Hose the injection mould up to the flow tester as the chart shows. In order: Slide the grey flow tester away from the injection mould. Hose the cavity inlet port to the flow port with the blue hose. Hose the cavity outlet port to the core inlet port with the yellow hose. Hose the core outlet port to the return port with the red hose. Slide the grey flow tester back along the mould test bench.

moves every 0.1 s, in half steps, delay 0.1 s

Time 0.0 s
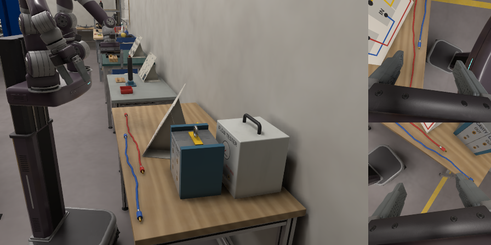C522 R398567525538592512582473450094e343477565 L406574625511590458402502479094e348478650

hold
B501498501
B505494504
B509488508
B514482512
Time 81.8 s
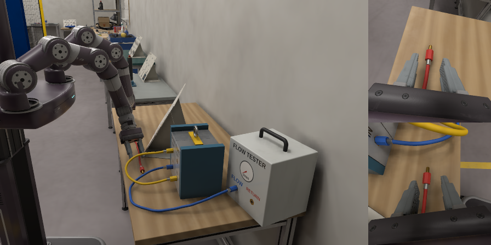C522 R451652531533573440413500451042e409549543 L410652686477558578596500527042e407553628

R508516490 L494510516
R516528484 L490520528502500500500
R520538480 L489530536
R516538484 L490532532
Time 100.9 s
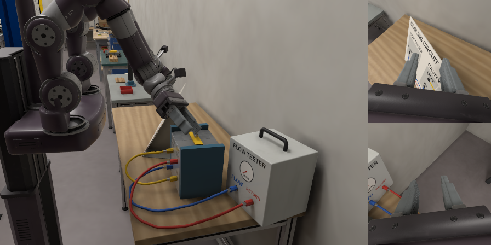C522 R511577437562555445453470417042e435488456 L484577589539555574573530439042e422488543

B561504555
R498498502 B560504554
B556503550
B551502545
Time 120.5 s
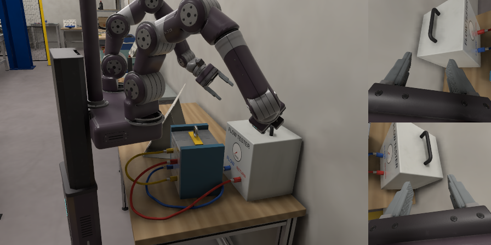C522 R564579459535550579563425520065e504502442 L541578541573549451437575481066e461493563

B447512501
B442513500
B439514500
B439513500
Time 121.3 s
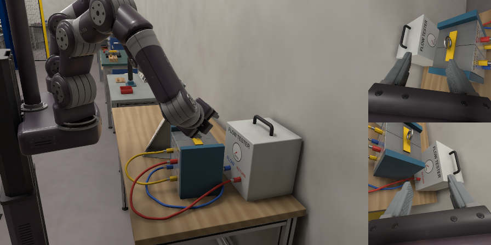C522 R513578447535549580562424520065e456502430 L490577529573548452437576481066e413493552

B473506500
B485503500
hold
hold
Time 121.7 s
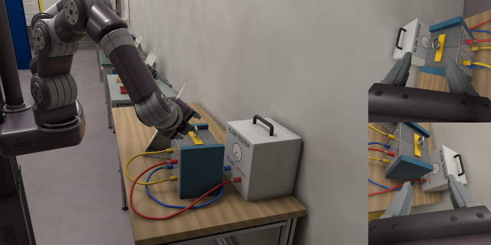C522 R503578444535549580562424520065e444502427 L480577526573548452437576481066e401493549

hold
hold
hold
hold
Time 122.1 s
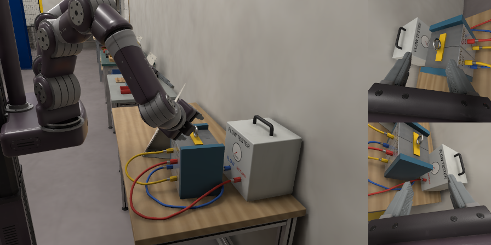C522 R505578445535550580563425520065e444502427 L482578527573549452437575481066e401493549

hold
hold
hold
hold
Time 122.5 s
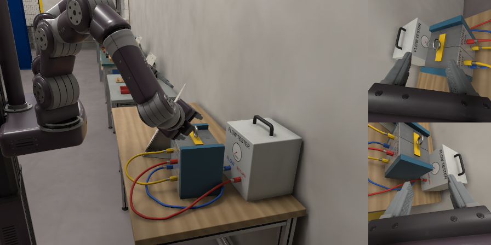C522 R504578444535550580563425520065e444502427 L481578527573549452437575481066e401493549

hold
hold
hold
hold
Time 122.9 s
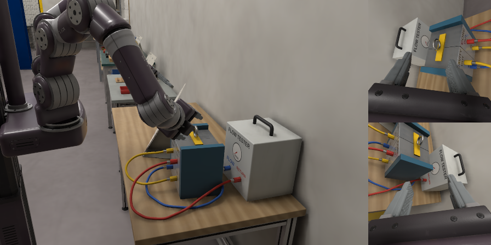C522 R504578445535550580563424520065e444502427 L481578527573548452437575481066e401493549

hold
hold
hold
hold
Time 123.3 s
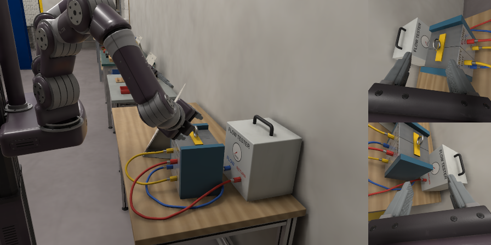C522 R504578444535550580563425520065e444502427 L481578527573548452437575481066e401493549

done
